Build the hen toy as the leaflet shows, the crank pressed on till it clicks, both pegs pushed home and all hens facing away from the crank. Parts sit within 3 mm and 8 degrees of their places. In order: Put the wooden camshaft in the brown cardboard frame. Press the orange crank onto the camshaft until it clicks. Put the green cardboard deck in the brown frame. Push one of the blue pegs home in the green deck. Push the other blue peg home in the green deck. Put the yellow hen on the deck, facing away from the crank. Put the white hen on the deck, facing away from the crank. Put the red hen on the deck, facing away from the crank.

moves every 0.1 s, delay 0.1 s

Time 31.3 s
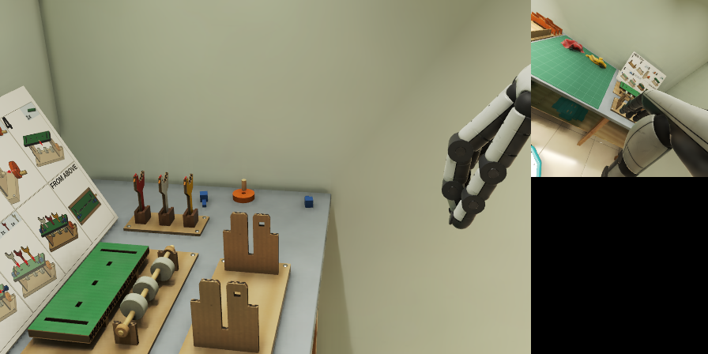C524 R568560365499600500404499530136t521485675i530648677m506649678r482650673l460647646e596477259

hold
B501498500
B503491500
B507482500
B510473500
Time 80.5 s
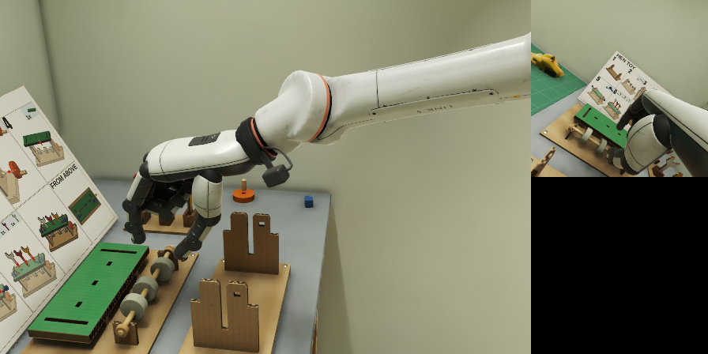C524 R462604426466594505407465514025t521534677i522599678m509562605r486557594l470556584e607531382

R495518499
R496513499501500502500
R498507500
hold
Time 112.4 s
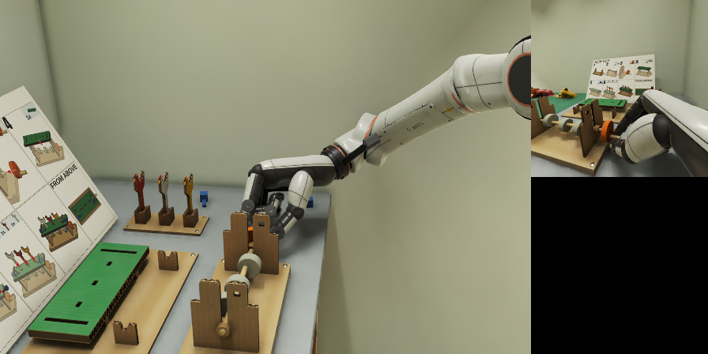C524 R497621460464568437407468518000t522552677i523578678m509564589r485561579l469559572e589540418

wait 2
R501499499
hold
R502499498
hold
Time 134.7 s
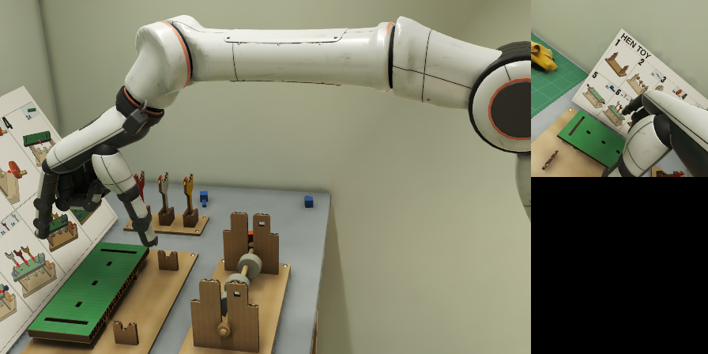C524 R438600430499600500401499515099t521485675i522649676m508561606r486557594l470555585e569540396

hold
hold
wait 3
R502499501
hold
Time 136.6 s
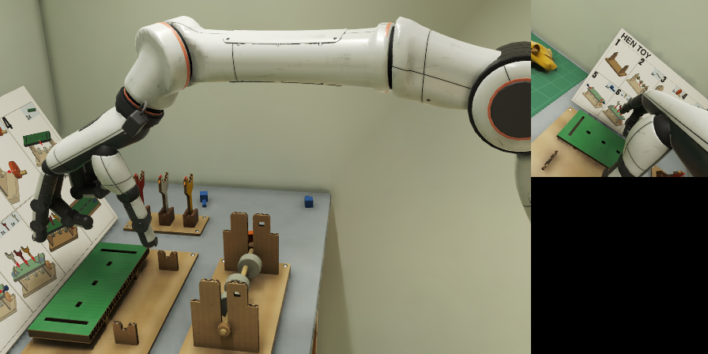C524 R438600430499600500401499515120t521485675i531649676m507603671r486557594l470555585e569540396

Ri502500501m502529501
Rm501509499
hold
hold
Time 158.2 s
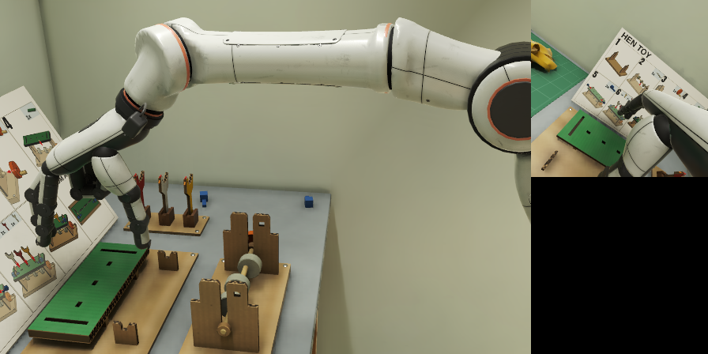C524 R438601430499600500401499515121t521497676i533638680m509641678r486557594l470555585e569540396

R499509501501500501500t500506500i500494499m500489500
R499510501m500495500
R499511500500500501500i500495500m500495500
R499511500t500503500i500499500m500499500
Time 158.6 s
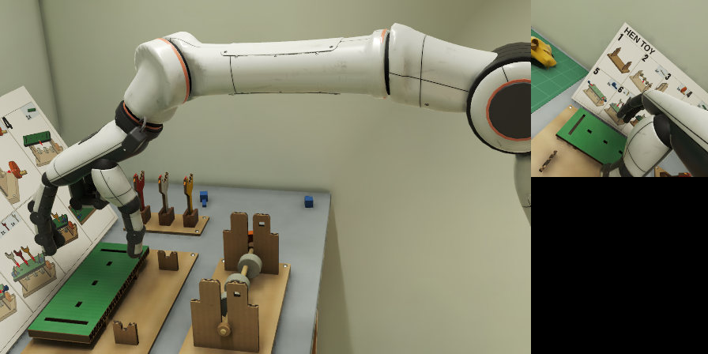C524 R437606430498600500401498515103t521505676i533630678m509630678r486557594l470555585e568541396

R499512500500501501500t500500501i500498500m500498500
R499511500
R499511500500500501500t500499500
R500511500
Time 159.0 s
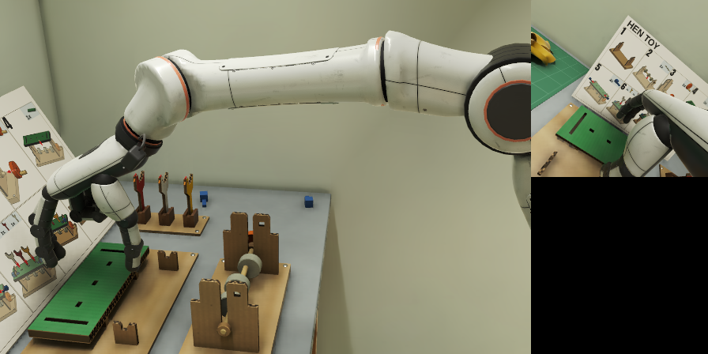C524 R436611430497600500401497516102t521505677i533628678m509628678r486557594l470555585e568541396

R499511501501500501500
R499512500
R500512500
R501511500
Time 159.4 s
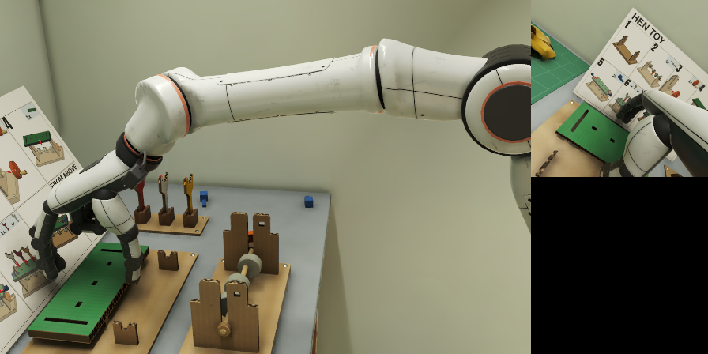C524 R435617430497600501401497516102t521505676i533628678m509628678r486557594l470555585e567541396

R501509500
R500507500
R500505500
R501504500
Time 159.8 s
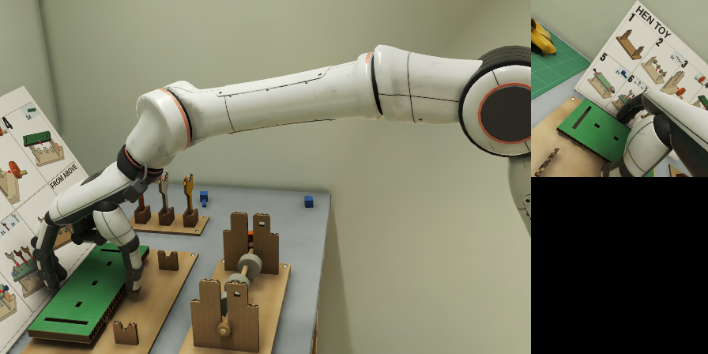C524 R435621430497600501401497516102t521505676i533628678m509628678r486557594l470555585e567541396

R501502500
R501501500
hold
hold
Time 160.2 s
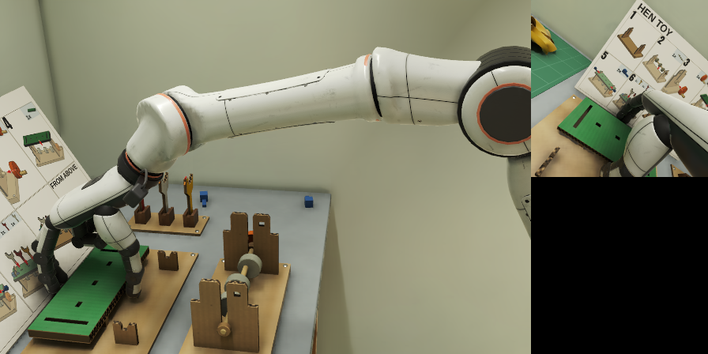C524 R435622430497600501401496516102t521505676i533628678m509628678r486557594l470555585e566542396

hold
Rt500506500i500494500m500495500
R502499500
Ri500494500m500495500
Rt500505500i500495500m500495500
Rt500505500i500495500m500495500
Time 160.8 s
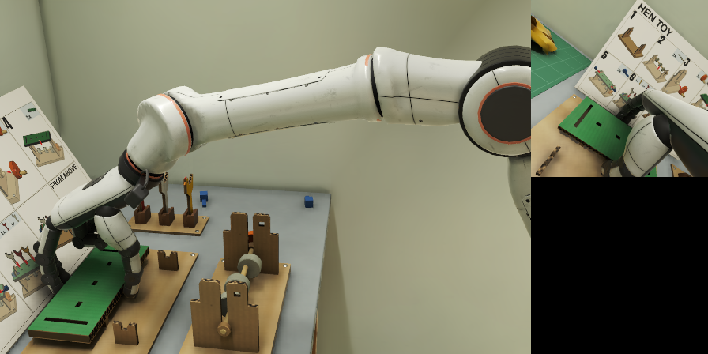C524 R435622430497600501401496516091t521510676i533622678m509623678r486557594l470555585e567541396

Ri500495500m500495500
Rt500499500i501500500m500499500
Rt500507500i500497500m500498500r500500499l500500499
Rt501515499i500494500m500495499r500500496l501500496
Rt501521499i499491500m500492499l501501496
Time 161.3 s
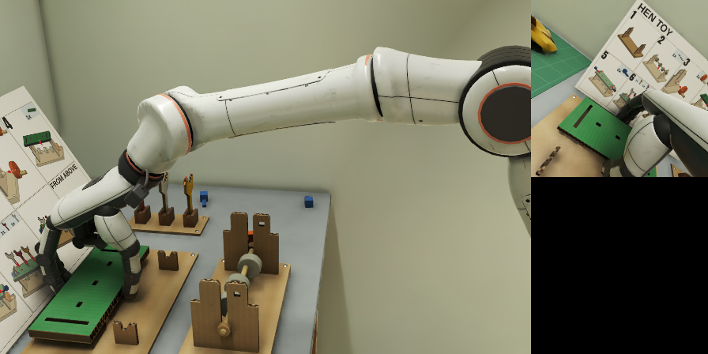C524 R435622430497600501401496516086t521512676i534619678m509619678r486557594l470555585e567541396

Ri499490500m500491499r500500496l502501496
Rt501520499i499488500m500489499r500500496l501501496
Ri499488499r500500496
Rr500501496l500501497
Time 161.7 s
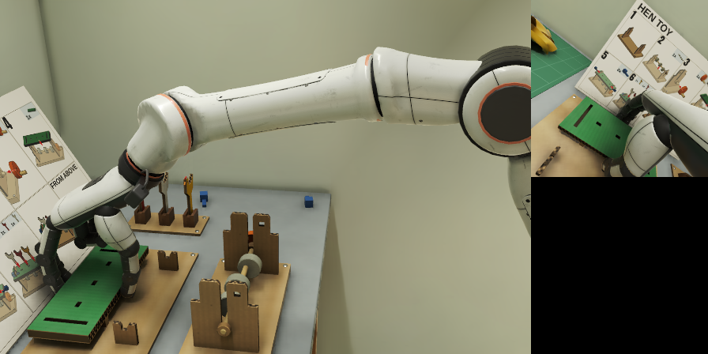C524 R435622430497600501401496516083t522515677i534619678m509619678r486557589l471556580e567541396

Rr500501496l500501497
hold
Ri499490499r500501496l500501497
hold
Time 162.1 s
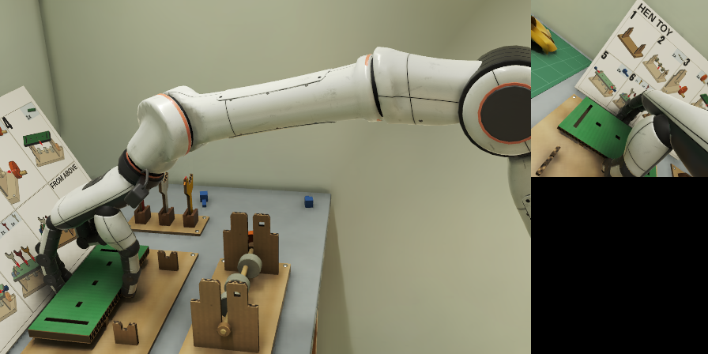C524 R435622430497600501401496516083t522514677i534618678m509618678r486558584l470557576e567541396

hold
R501496500t501521498r499502498l500501498
R501492500
R501486500
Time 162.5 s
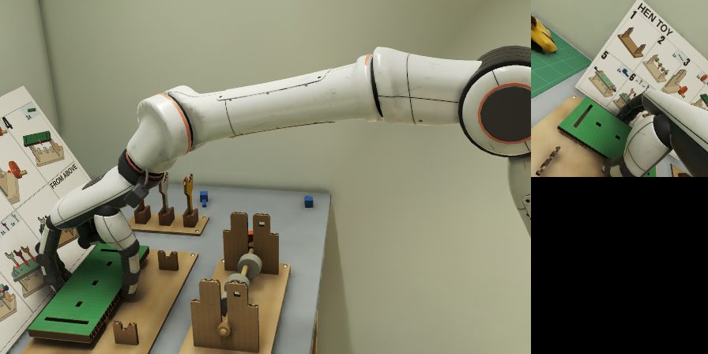C524 R435622430497600501401497516083t522514677i533618678m509618678r486559581l469558573e567541396

R502483500r500502499
R505479500
R507476500
R510474499
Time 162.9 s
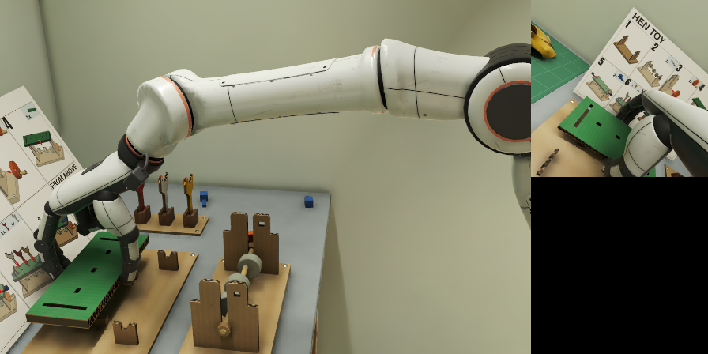C524 R436615430496600501401496516083t522514677i533618678m509618678r486561580l469559572e568541396

R512475498
R513476498
R513475498
R513476498499500499500
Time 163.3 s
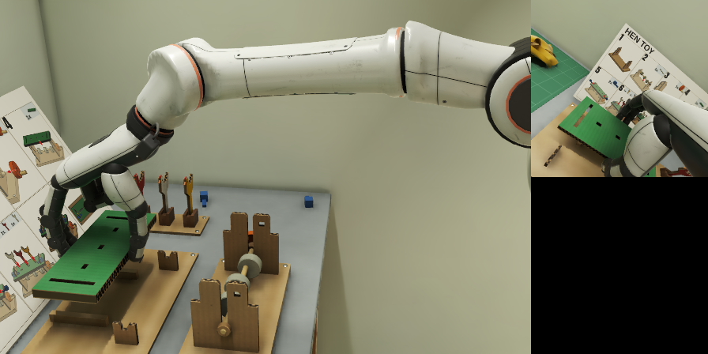C524 R440605430496600501401496516083t522514677i533618678m509618678r486561579l469559572e573538394

R514477498
R515479497
R517480497
R520483497
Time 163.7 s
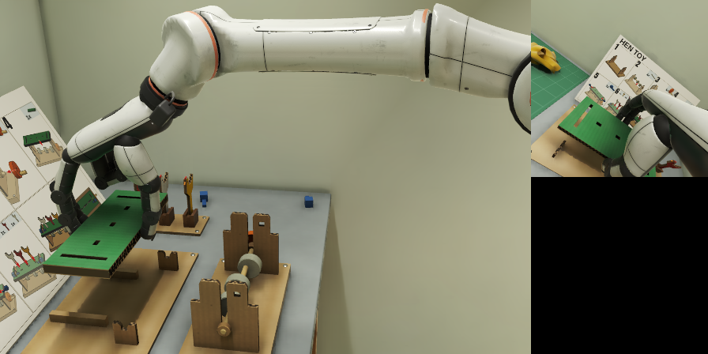C524 R446595429496600501401496516083t522514677i533618678m509618678r486561579l469559572e578536393

R522486497
R524490497
R524492497
R525494497
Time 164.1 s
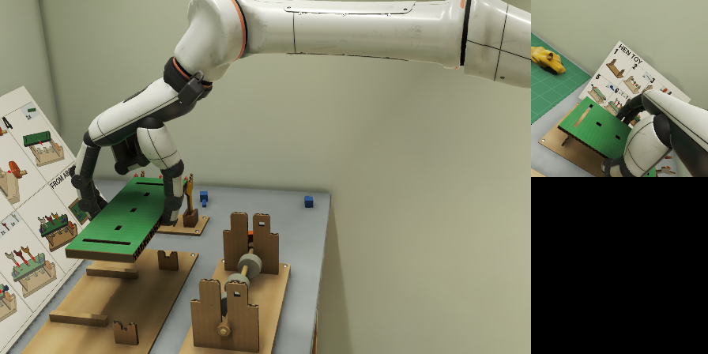C524 R455589427496600501401496516083t522514677i533618678m509618678r486561579l469559572e587534390

R525496497
R526498496
R526498496
R526499496
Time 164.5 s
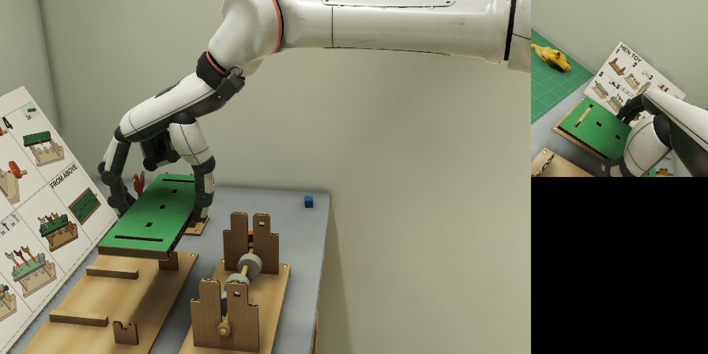C524 R466588426496600501401496516083t522514677i533618678m509618678r486561579l469559572e597532386

R527500497
R526500497
R525499496
R526498496
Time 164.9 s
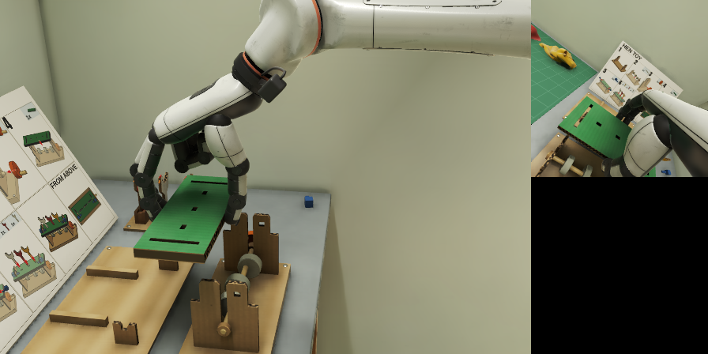C524 R477588424496600501401496516083t522514677i533618678m509618678r486561579l469559572e607531382

R526499497
R523502497
R518505497
R510508498
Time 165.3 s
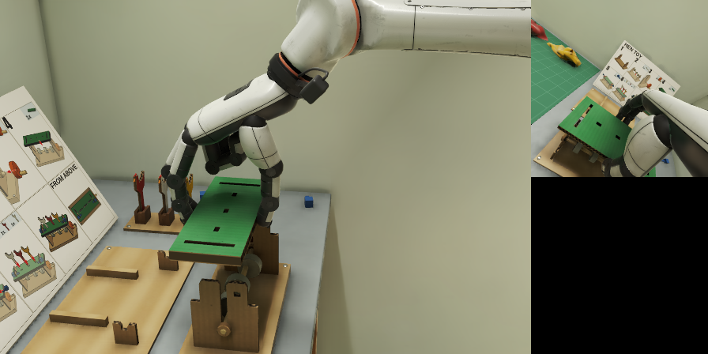C524 R488588423496600501401496516083t522514677i533618678m509618678r486561579l469559572e616532377

R505511499
R501511500
R501507500
R500505500
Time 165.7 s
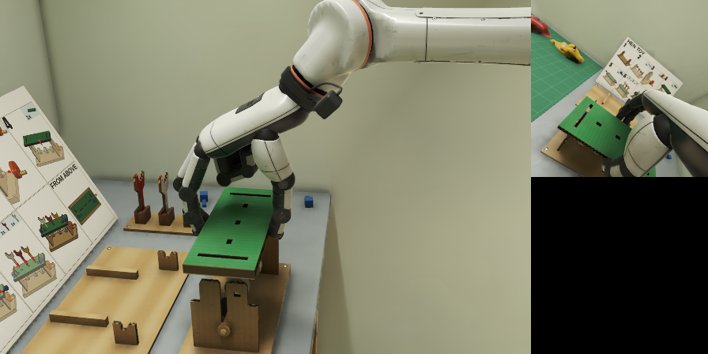C524 R491592422497600501401497516083t522514677i533618678m509618678r486561579l469559572e618532376

R500504500
hold
R500501501
hold
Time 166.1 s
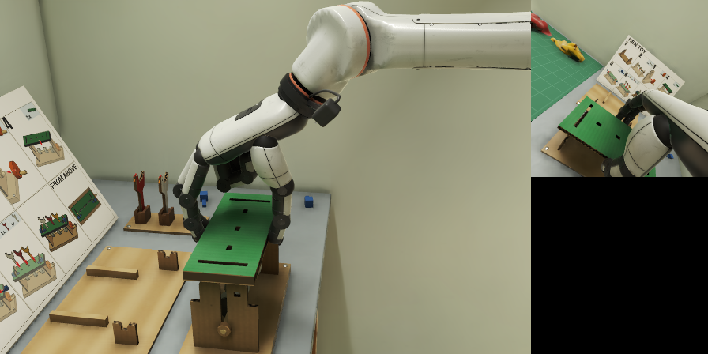C524 R491594422497600500401497516083t522514677i533618678m509618678r486561579l469559572e618532376

R501500500
hold
hold
hold
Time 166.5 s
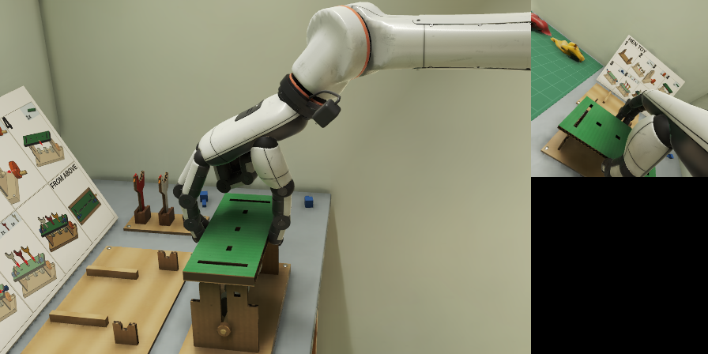C524 R491594422497600500401497516083t522514677i533618678m509618678r486561579l469559572e618532376

hold
R500500500
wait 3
R500500500
R500501500
hold
R501501500501500500500
R501502500
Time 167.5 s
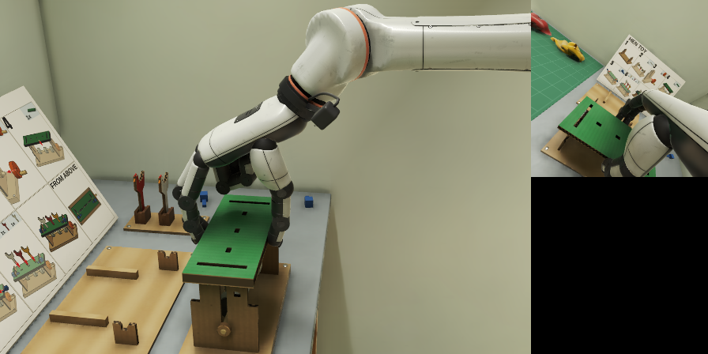C524 R490595422497600501401497516083t522514677i533618678m509618678r486561579l469559572e618532376

R501502500501500500500
R500502500
R500501500501500500500
R501501500
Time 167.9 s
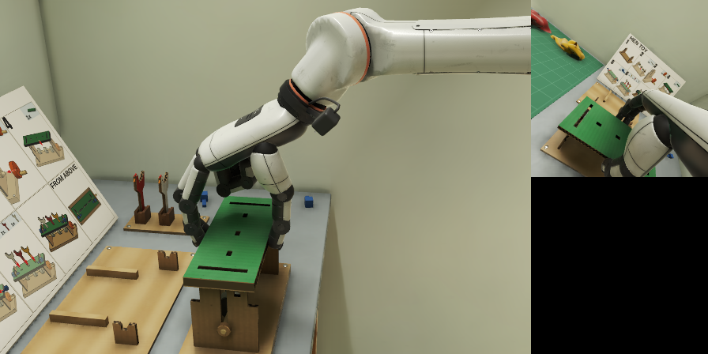C524 R491596422497600502401497516083t522514677i533618678m509618678r486561579l469559572e619532376

hold
hold
hold
R500500500
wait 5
R500500500
R500501500
hold
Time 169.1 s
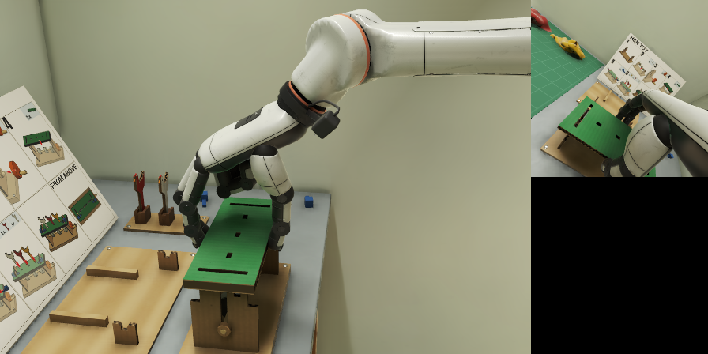C524 R491597422497600503401497516083t522514677i533618678m509618678r486561579l469559572e619532376

R500501500
R500502500
hold
R501502501
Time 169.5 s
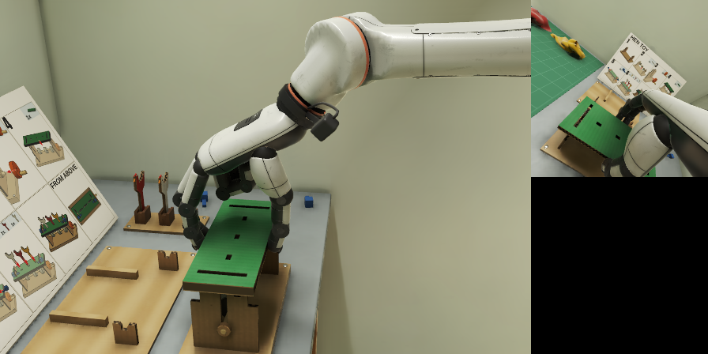C524 R490597422497600502401497516083t522514677i533618678m509618678r486561579l469559572e618532376

hold
R501501500
hold
hold
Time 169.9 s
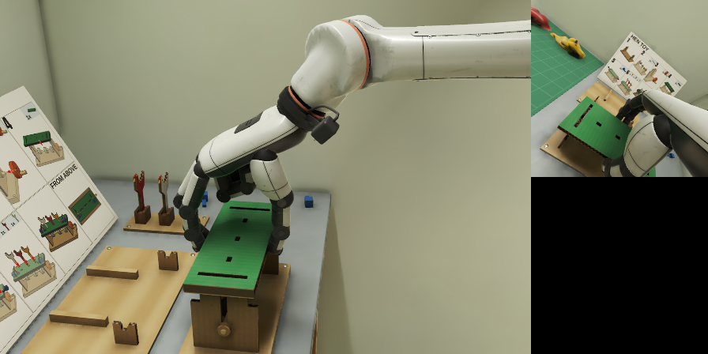C524 R491598422497600502401497516083t522514677i533618678m509618678r486561579l469559572e619532376

R500499500
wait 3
R500501500
R501502501
R501502501500500499500
R501502500
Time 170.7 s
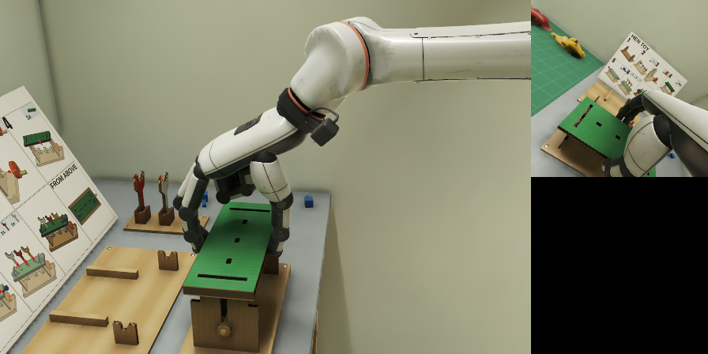C524 R491599422497600503401497516083t522514677i533618678m509618678r486561579l469559572e619532376

R500503500
R501504501
R501505501
R501504500
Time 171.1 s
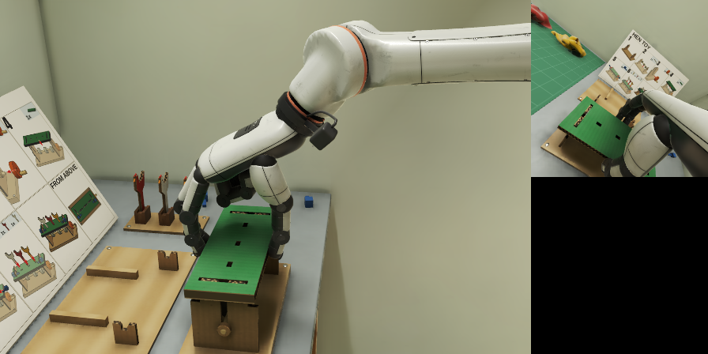C524 R491600422498600503401498516083t522514677i533618678m509618678r486561579l469559572e618532377

R500504500
R500504500
R501505501
R501504501
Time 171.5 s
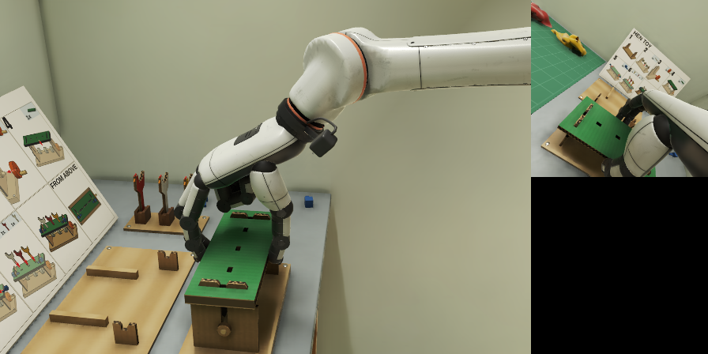C524 R491602422498600503401498516083t522514677i533618678m509618678r486561579l469559572e618532377

R501504500
R501503500
R500503500
R500502500
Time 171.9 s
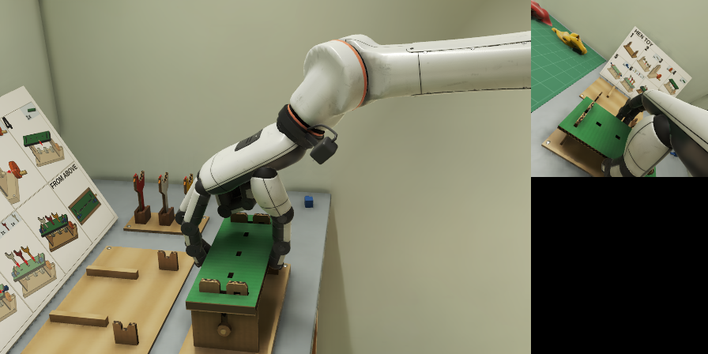C524 R491604422498600503401498516083t522514677i534618678m509618678r486561579l469559572e618532377

hold
R501500500
hold
hold
R500501500
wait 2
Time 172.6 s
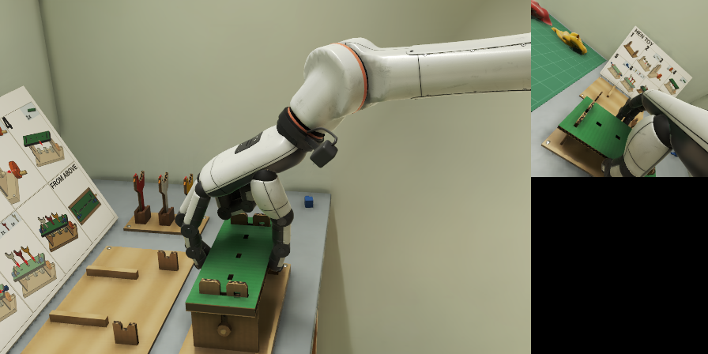C524 R491605422498600503401497516083t522514677i533618678m509618678r486561579l469559572e618532377

hold
R500501500
hold
R500501500500500500500
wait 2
Rt501511500i500495500m500495499
Rt501500500i500499500m500499500
Rt500499500i500501500m500501500
R501501500t500499500i500502500m500502500
R501501500t500499500i500503500m500503500
Rt500498500i500503500m500503500
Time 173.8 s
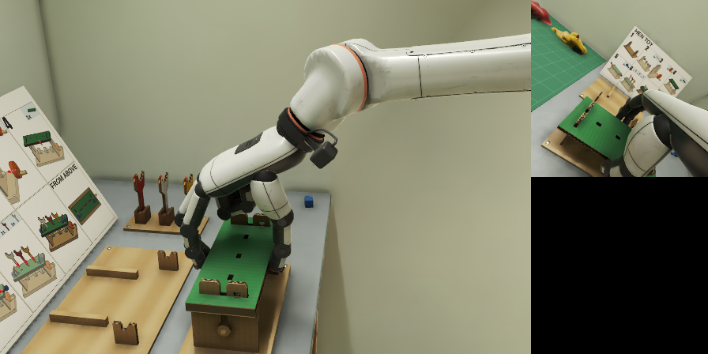C524 R491605422498600503401497516086t522511677i534619678m509619678r486561579l469559572e618532377

Rt500493500i500508500m500508500r500497504l501498505
Rt500490500i500510500m500510500r500496505l500498504
Rt500492500r500497509l501497508
Rr500499506l500499505
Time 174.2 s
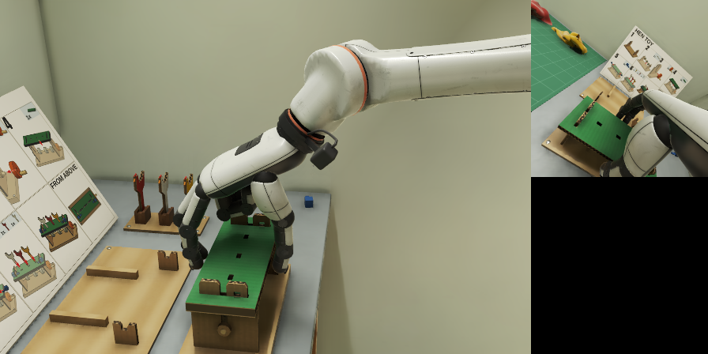C524 R491606422498600503401497516101t522505677i534627678m509627678r486559583l469557575e618532377

Rt500499500
Rr500500503l500500502
Rr500500503l501500502
Rl501500502
